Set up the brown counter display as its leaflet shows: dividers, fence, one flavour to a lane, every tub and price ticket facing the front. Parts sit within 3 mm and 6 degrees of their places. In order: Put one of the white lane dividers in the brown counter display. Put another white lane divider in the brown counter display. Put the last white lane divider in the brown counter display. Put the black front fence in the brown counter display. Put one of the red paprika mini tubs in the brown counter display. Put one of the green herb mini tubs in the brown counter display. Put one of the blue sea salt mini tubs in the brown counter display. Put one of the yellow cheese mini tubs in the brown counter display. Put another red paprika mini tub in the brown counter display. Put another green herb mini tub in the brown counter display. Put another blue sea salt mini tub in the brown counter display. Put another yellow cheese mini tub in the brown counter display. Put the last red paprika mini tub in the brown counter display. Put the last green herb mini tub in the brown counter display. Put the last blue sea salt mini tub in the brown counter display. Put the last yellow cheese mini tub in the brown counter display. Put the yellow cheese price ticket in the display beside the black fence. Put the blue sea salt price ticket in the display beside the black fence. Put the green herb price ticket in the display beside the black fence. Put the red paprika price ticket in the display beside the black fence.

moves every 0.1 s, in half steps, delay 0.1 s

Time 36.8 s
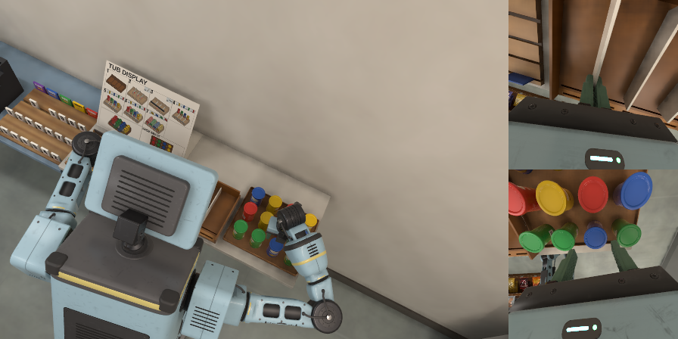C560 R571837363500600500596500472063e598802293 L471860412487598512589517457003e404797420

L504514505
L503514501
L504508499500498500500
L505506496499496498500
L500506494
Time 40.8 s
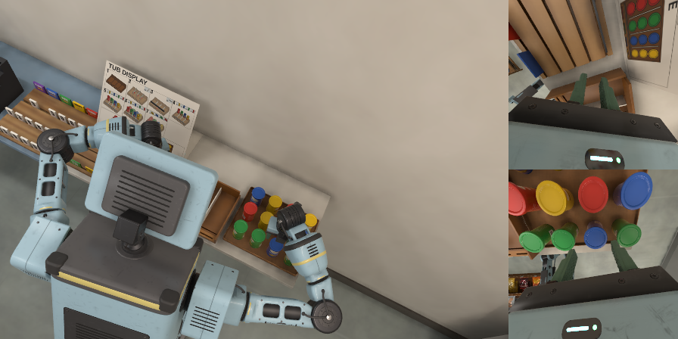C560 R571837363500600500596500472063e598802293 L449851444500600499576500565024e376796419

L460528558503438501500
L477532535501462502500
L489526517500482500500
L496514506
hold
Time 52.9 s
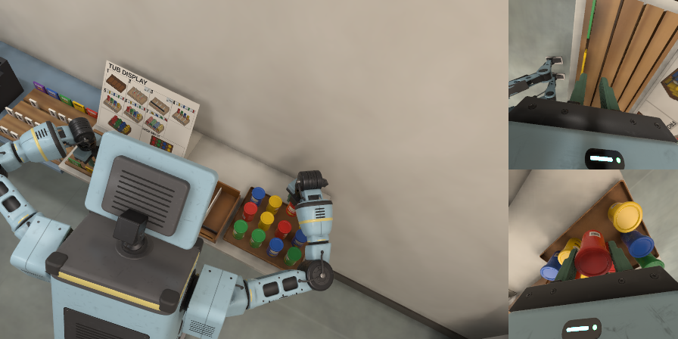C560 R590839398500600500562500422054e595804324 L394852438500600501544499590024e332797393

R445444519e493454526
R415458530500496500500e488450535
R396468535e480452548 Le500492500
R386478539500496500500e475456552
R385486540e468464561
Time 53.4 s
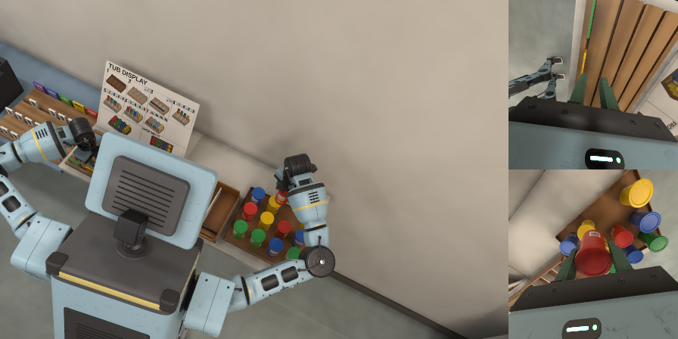C560 R573824404501600500564500423054e592791333 L394852438500600500544500590024e332797394

R385492540500496500500e464480567
R381496541500496500500e457488572
R383500540498496501500e449494575
R383492542501496502500e442486573
R381502541501496502500e437490571
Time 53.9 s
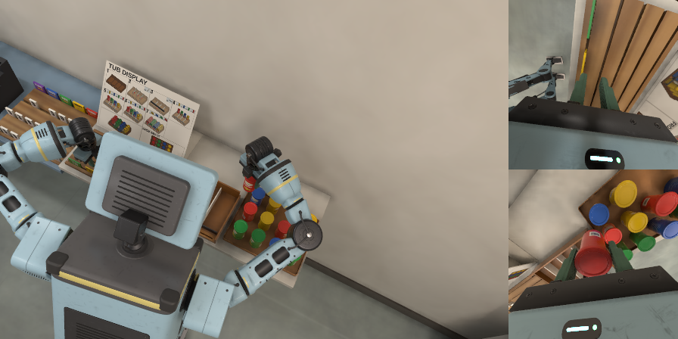C560 R541822414501600500567499425054e581785351 L394851439500600501544499590024e332796394

R383504540502496499500
R383502540502496499500
R381508541500496500500
R383512540500496500500
R383516540501496502500
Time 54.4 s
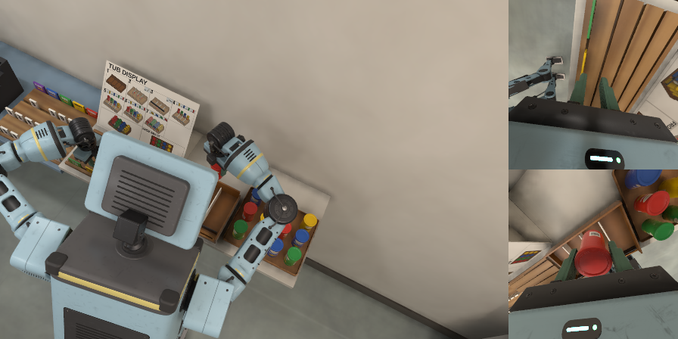C560 R509823425500600499569499428054e561783370 L394852438500600500544500590024e332796393

R386522539503496501500
R390530537502496499500
R402544535502496499500
R421556530
R451570518
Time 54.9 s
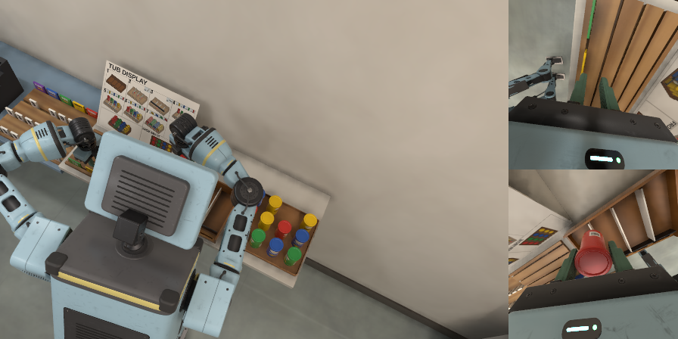C560 R477832435500600500572499431054e530787383 L394852438500600500544499590024e332796394

R480574510
R497566503
R501548502500498500500
R500526500
R500510500
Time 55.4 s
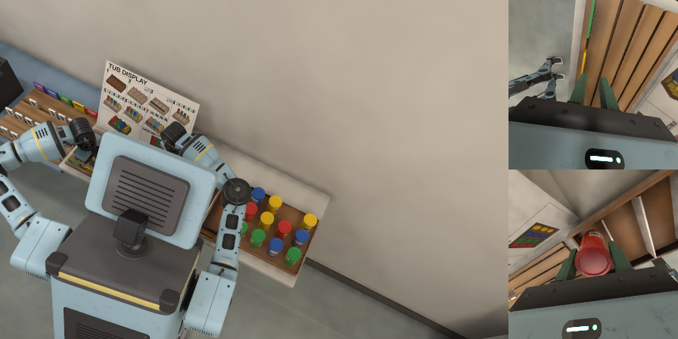C560 R472847437500600500572500431054e528794384 L394852438500600500544499590024e332796393

hold
hold
hold
R498504501
R498510501500502500500
R498520501
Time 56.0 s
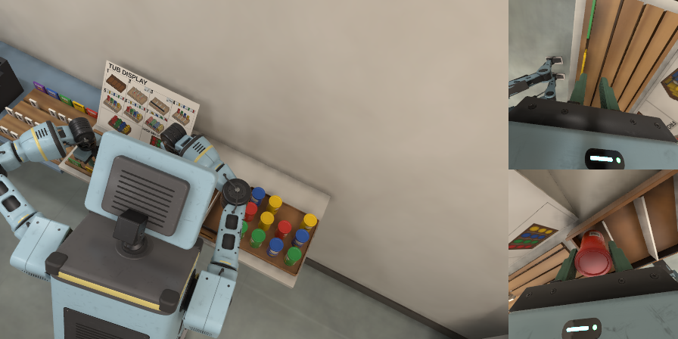C560 R472849437500600500573500431054e528795384 L394852438500600500544499590024e332796393

R499528503
R501530504
R501524504
R501518504
R501512502500500500515
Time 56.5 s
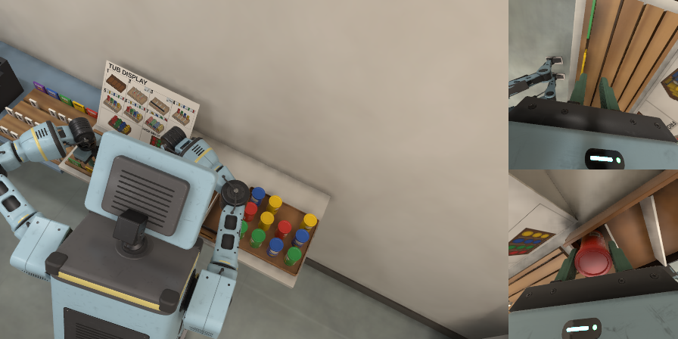C560 R472855438500600500572500431054e528798384 L394852438500600500544499590024e332796393

R500506500500500500509
hold
hold
R500496500
R500476500
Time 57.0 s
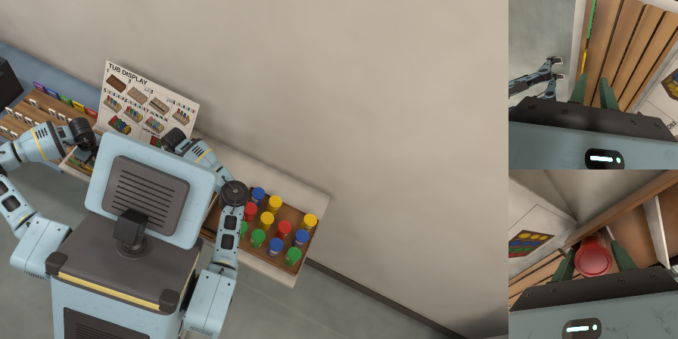C560 R472857438500600500572500431063e528799384 L394852438500600500544499590024e332796393

R500454500
R501440497
R504436494
R518448485500502500500
R535466469500506500500
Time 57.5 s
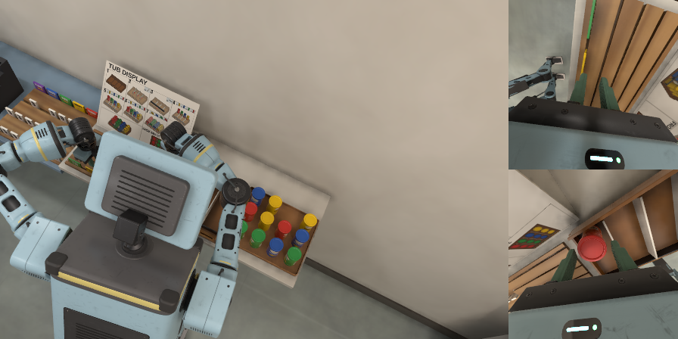C560 R473843437500600500572500431063e530792384 L394852438500600500544499590024e332796393

R560482445500510500500e587482476
R581488426500514500500e610488463
R595494417500516500500e618498451
R596498414498518501500e611502443
R595502413497518499500
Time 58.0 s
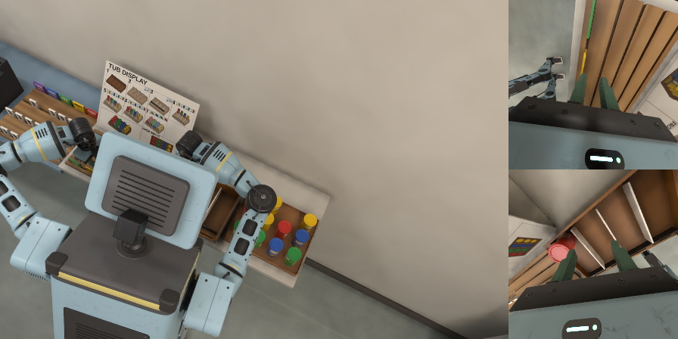C560 R492839420500600501564501423063e558790373 L394852438500600500544499590024e332796393

R595502413498518501500
R595504413498516501500
R596504414498516501500
R597508412498518501500
R595512413498518501500e572506391
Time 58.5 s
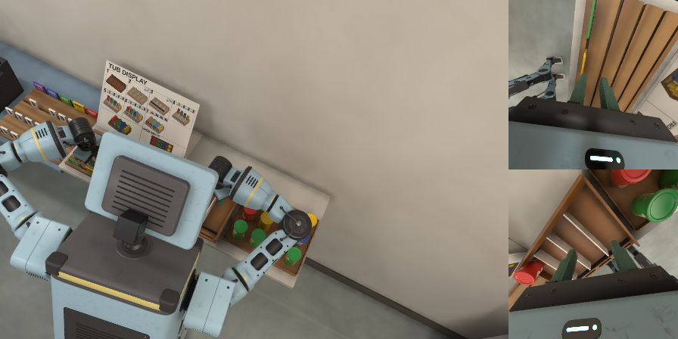C560 R518840397500600501551501414063e583792349 L394852438500600500544499590024e332796393

R589518419497516499500
R577520428497514499500
R555526449498510501500
R535526469500506500500
R516518485
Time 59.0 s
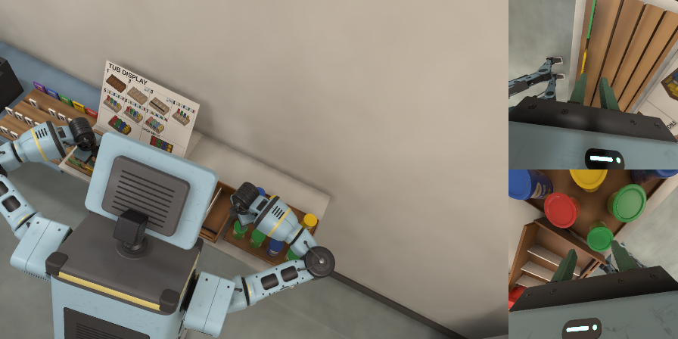C560 R537844380500600500540500408063e594794328 L394852438500600501544499590024e332796393

R505506496
hold
hold
hold
R497512499
R497524497
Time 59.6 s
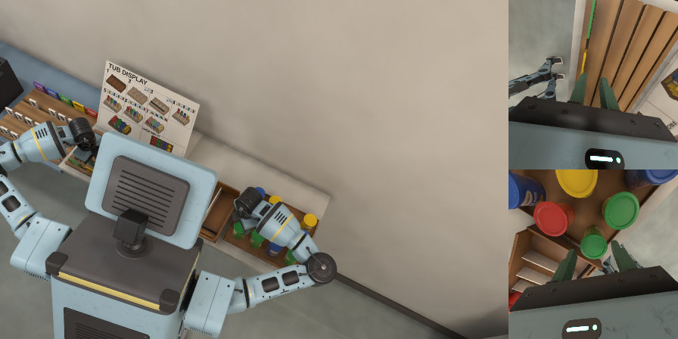C560 R539846379500600500539500408063e595796325 L394852438500600500544499590024e332796393

R499540498
R500550500
R500546500
R500534500
R500522500
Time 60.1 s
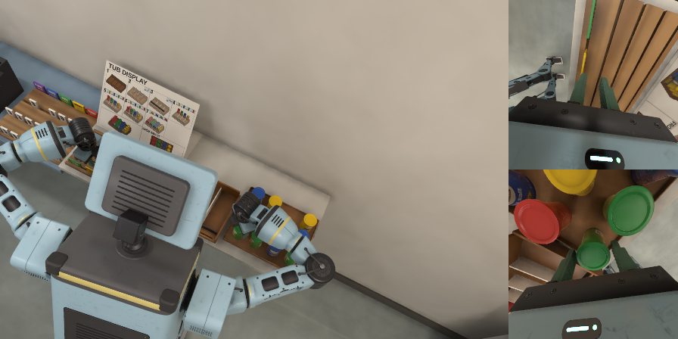C560 R538856378500600500539500408063e595800325 L394852438500600500544499590024e332796393

R500512500500500500486
hold
hold
hold
R501496502
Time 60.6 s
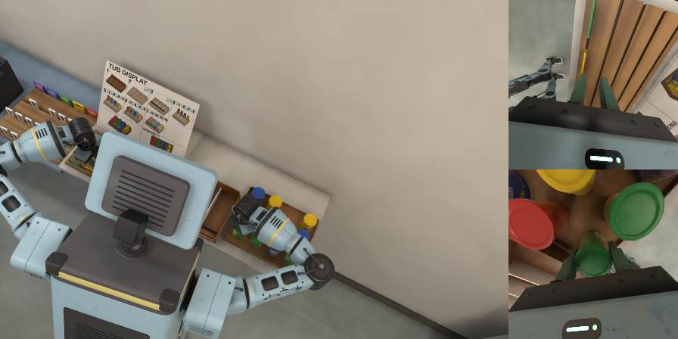C560 R538859378500600500539500408054e595801325 L394852438500600500544499590024e332796393

R500480500e500484500
R500458500500498500500
R497432503
R491416510500494500500
R473420525500486500500
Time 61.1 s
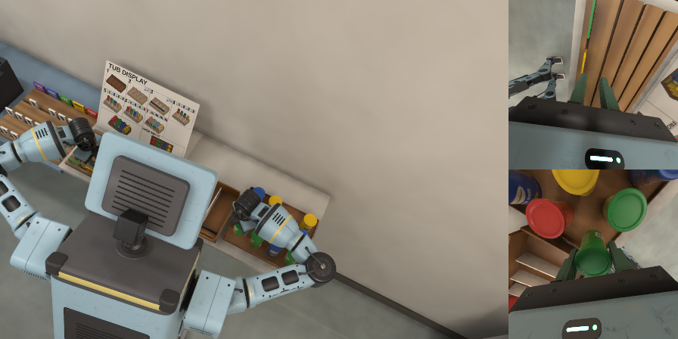C560 R538846379500600501541501409054e594795326 L394852438500600500544499590024e332796393

R455432545498476501500
R437450565498466501500e458472593
R423462579500458500500e447472602
R417476585502454499500e435482604
R415486586502454499500e426488599
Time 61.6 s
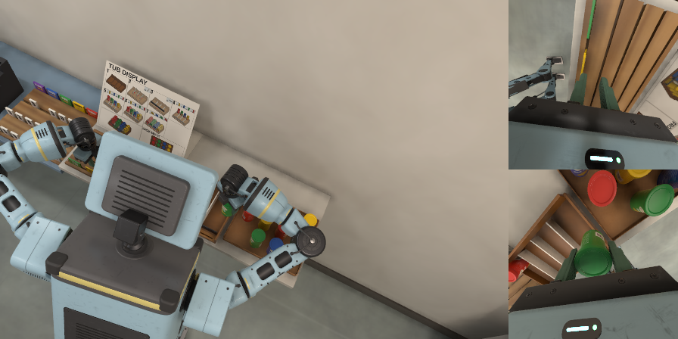C560 R520833396500600500568500427054e582788350 L394852438500600500544500590024e332796394

R415496586501454502500e423494589
R416502588501454502500
R417508587503454501500
R419512584503456501500
R427522573500460500500
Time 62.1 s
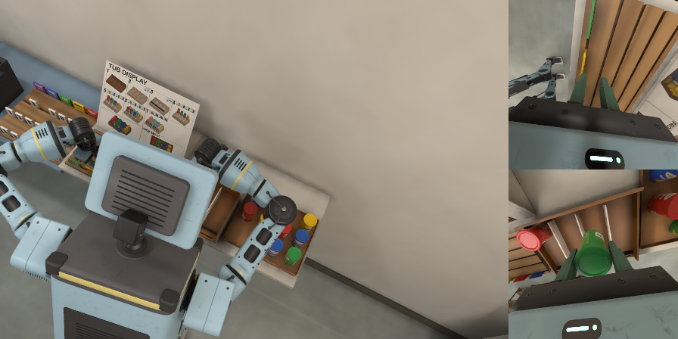C560 R500834417499600500591501458054e564788368 L394852438500600500544499590024e332796394

R444532560502470499500
R466546539503480501500
R487556518
R498554505
R501544502
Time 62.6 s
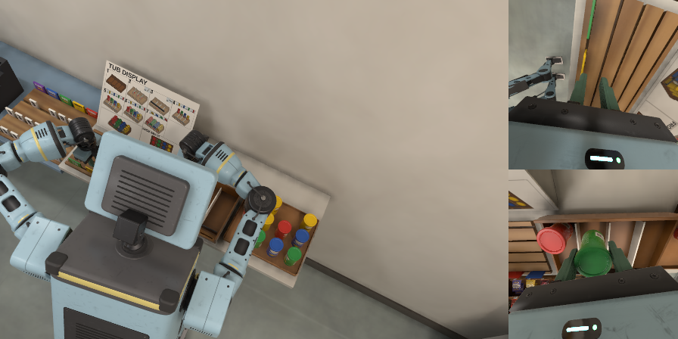C560 R489844427499600500597501476054e549793378 L394852438500600500544499590024e332796394

R501526502
hold
hold
hold
hold
R501504504501506497500
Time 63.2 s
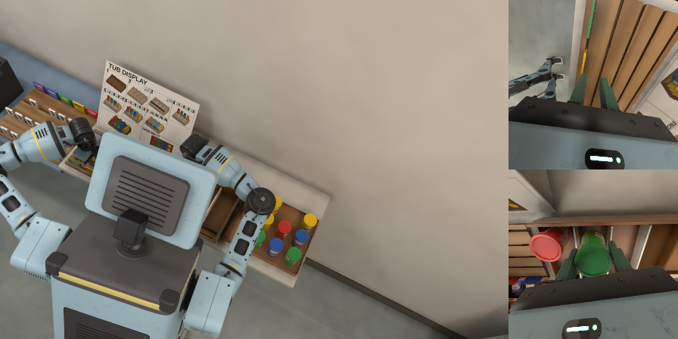C560 R489849428499600500597502476054e549796378 L394852438500600500544499590024e332796393

R503508507503512497500
R502518506503510497500
R501526504
R501528504
R501526504
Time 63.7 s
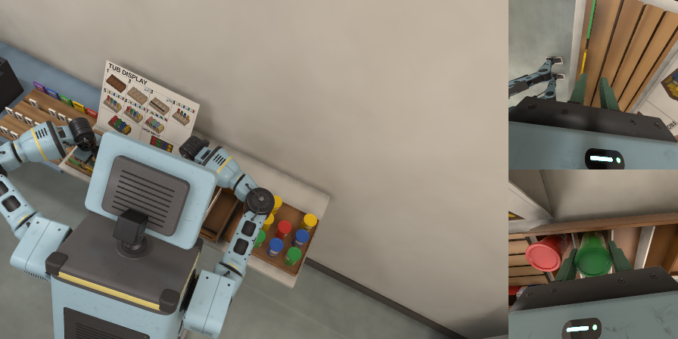C560 R489854429501600502596500470054e548798378 L394852438500600500544499590024e332796393

R501520502
R501512502500500500514
R500504500500500500509
R500502500
hold
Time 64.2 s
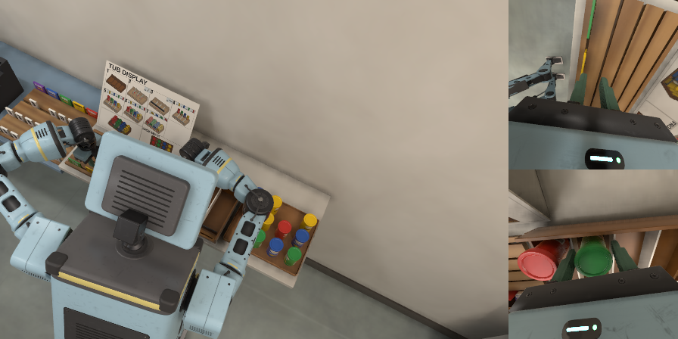C560 R489857429501600502596500471063e548800378 L394852438500600500544499590024e332796393

R500496500
R499476498
R499454498
R502438499
R505434496
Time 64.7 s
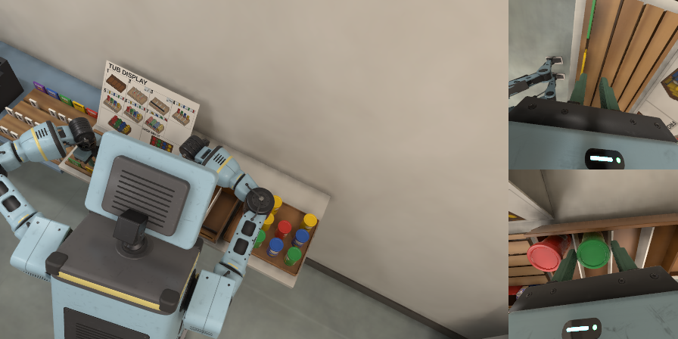C560 R490849429501600502596500470063e548796378 L394852438500600500544499590024e332796393

R520446484500498500500
R540466465498496501500e545478477
R569484444498492501500e577488456
R588490428498490501500
R599494417498490501500
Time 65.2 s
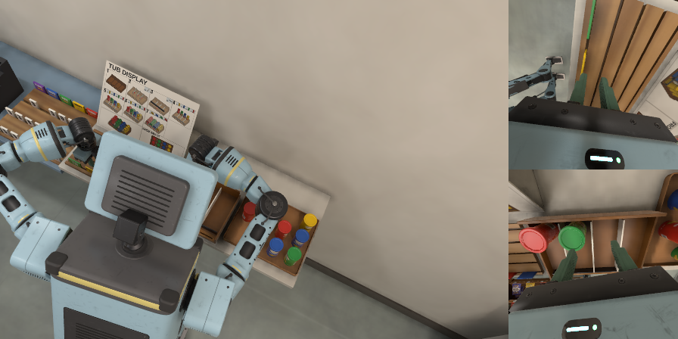C560 R503840418500600502597500475063e563791369 L394852438500600500544500590024e332796393

R602496414498488501500
R602500414498488501500
R602502414498488501500
R602502414497490499500e572502391
R600504415497490499500e563502384
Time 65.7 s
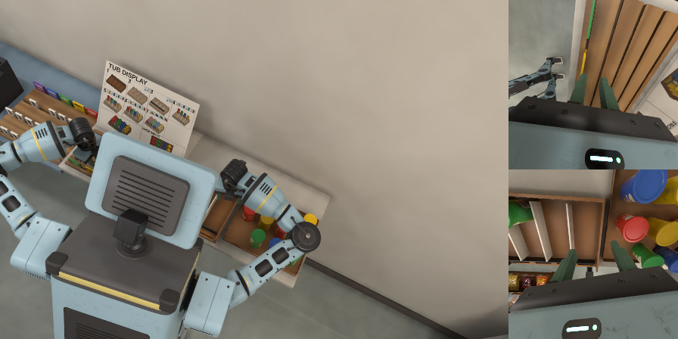C560 R531839396500600501599500486063e587793343 L394852438500600500544499590024e332796393

R601504417498488501500e555506374
R600506415498488501500e546510367
R600508415498490501500e532510366
R598510416497490499500e521510368
R594514421497490499500e508506375
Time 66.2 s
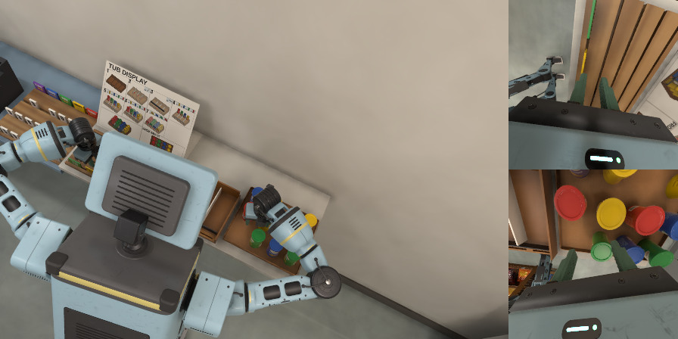C560 R558841374500600501600500496063e598795308 L394852438500600501544499590024e332796394

R583520430498490501500
R562522449498492501500
R539524468
R518514487
R505506496
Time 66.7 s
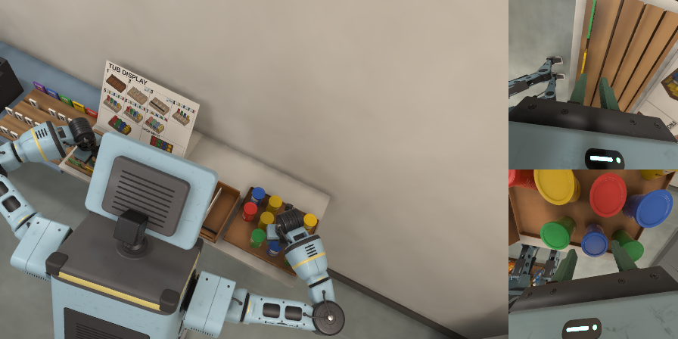C560 R572846362500600500600500501063e597797289 L394852438500600500544499590024e332796393

hold
hold
hold
R501510504500498500500
R502524506
R501540504500498500500
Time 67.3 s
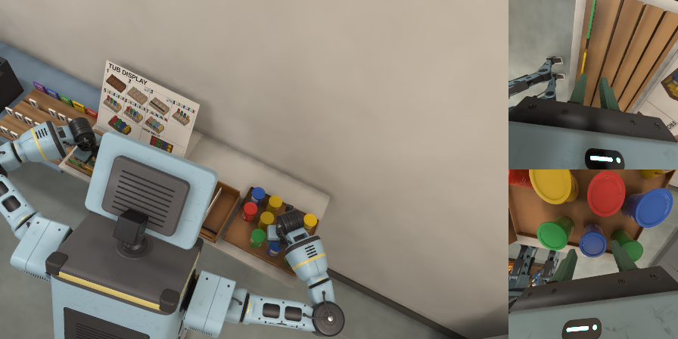C560 R572847362500600500600500502063e597797289 L394852438500600501544499590024e332796394

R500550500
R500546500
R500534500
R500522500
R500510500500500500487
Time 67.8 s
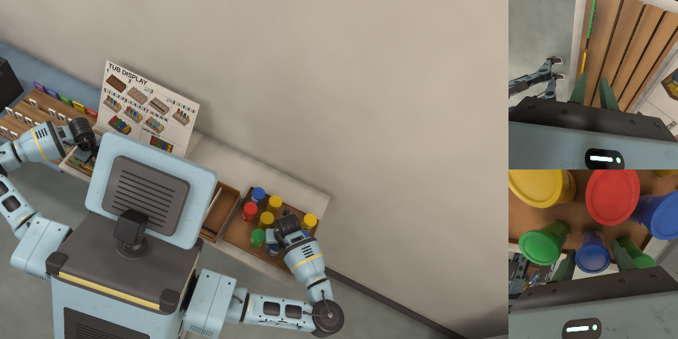C560 R573858362500600500600500503063e597798289 L394852438500600500544499590024e332796394

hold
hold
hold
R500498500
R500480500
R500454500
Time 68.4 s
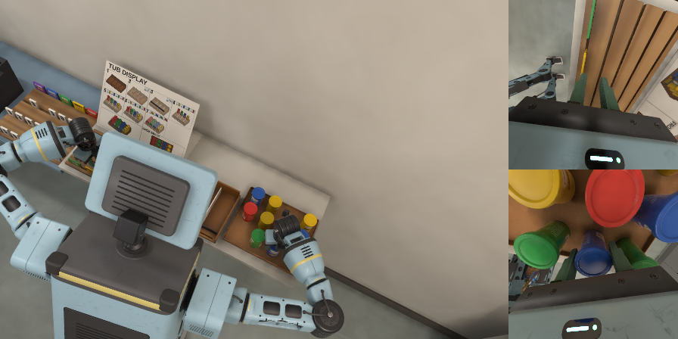C560 R572859362500600500600500503054e597798289 L394852438500600500544499590024e332796394

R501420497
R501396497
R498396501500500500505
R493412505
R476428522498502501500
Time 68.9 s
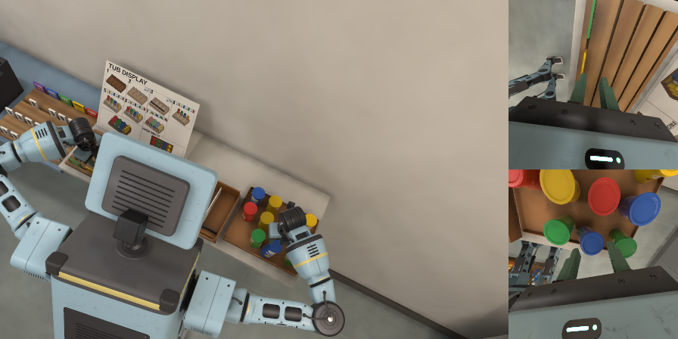C560 R573836363500600501600500503050e598795291 L394852438500600501544499590024e332796394

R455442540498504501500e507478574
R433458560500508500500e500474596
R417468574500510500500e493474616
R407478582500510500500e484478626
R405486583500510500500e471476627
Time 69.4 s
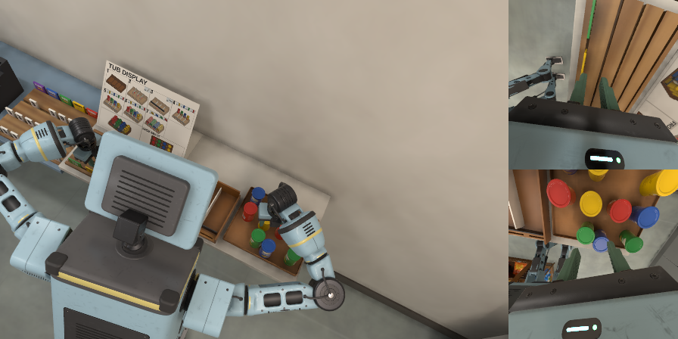C560 R559824374500600500600500497050e597790311 L394852438500600500544500590024e332796394

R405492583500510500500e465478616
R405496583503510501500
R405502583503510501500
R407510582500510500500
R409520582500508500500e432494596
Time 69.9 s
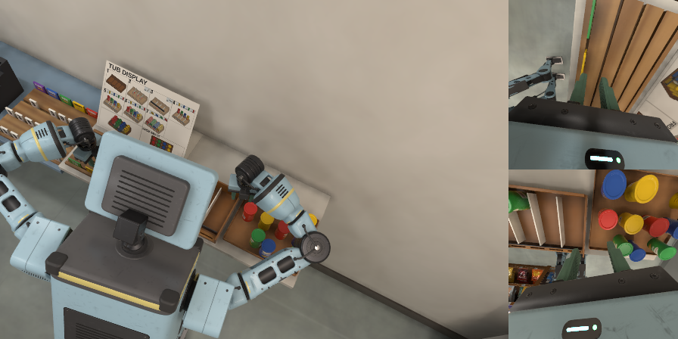C560 R533822396499600500599501488050e586785343 L394852438500600500544499590024e332796394

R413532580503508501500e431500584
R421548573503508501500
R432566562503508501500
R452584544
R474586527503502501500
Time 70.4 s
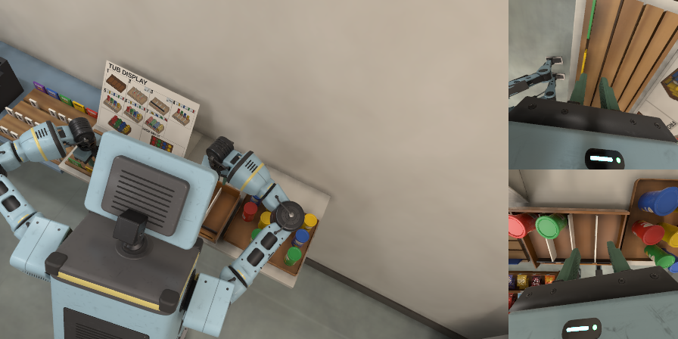C560 R509834417499600500598501480050e566790367 L394852438500600500544500590024e332796393

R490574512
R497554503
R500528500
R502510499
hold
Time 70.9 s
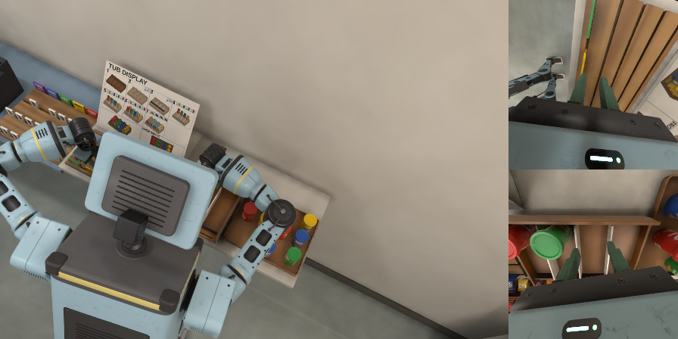C560 R506849419499600500598502479050e565796368 L394852438500600500544499590024e332796393

hold
hold
R511490489500500500513
R527482475500496500500
R550480451500492500500
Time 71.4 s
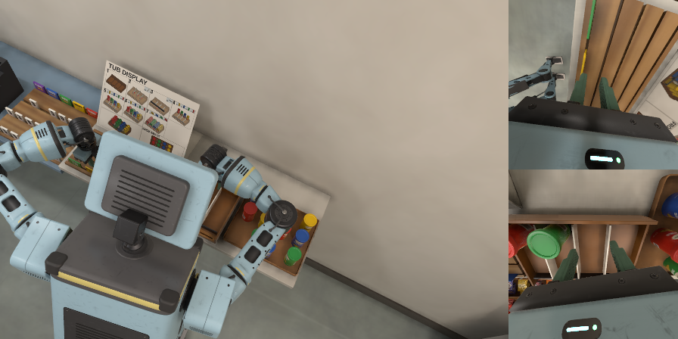C560 R509847417498600501598502480063e568795366 L394852439500600500544499590024e332796393

R569486429499488498500e569490433
R581492416497486499500e577494415
R584498412498486501500e575500403
R586500412498486501500e567500395
R586502412497486499500
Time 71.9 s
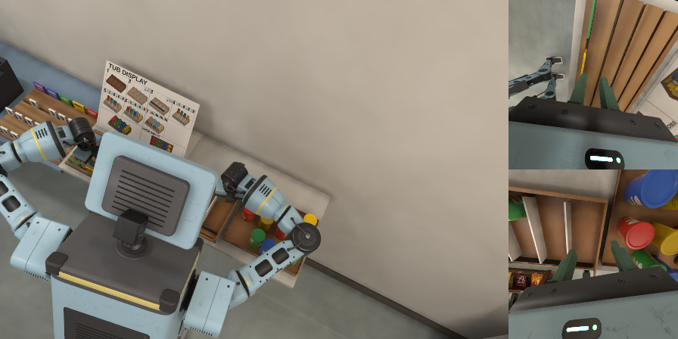C560 R530845396499600501600501492063e587794343 L394852438500600501544499590024e332796393

R586502412497486499500
R586502412497486499500
R586502412500486500500
R584502412500486500500
R576502420497486499500
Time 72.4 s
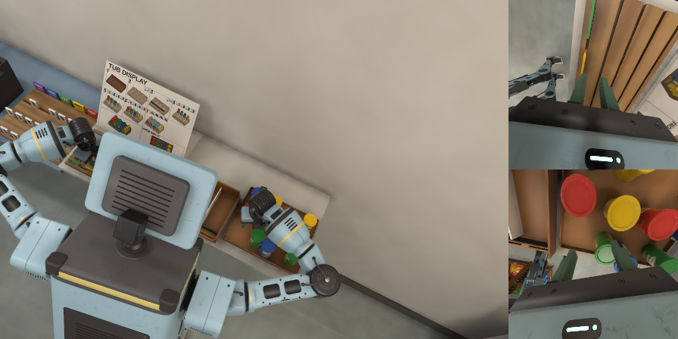C560 R554845372499600501600501505063e598796308 L394852438500600500544499590024e332796393

R564502433497488499500
R546504453
R529504470500496500500
R514504486
hold
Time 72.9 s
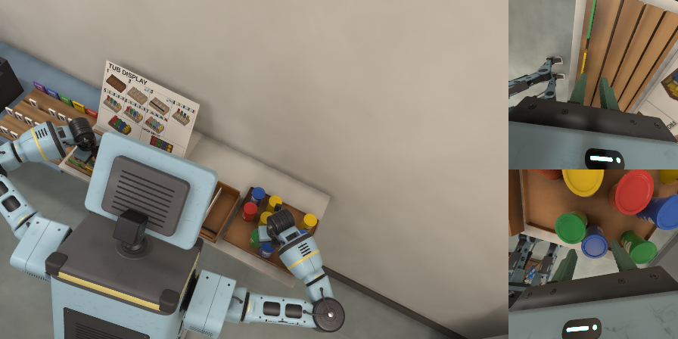C560 R565846361500600501599500512063e598796291 L394852438500600500544499590024e332796393

hold
hold
hold
R500512500
R500524500499498498500
